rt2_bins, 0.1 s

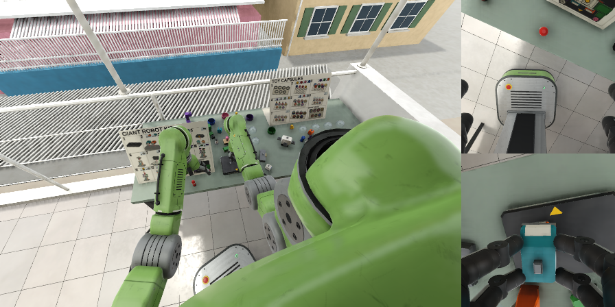R 490 -362 93, -7 -11 -99, 53 84 -13, 26, tips 19 -21 146, 18 22 146, -18 22 146, -18 -20 146. L 452 -80 212, 0 0 -100, 0 -100 0, 126, tips 18 74 147, 18 -74 147, -18 -74 147, -18 74 147. Base. Camera 94 -41 851, 48 -32 -82, -55 -84 0

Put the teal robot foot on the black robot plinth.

0 134 136 121 128 128 137 232 128 128 128 128 128 128 128 128 128 128 128 128 128 128 128 128 128 128 0 128 128 128 128 128 128 128 128 128 128 128 128 128 128 128
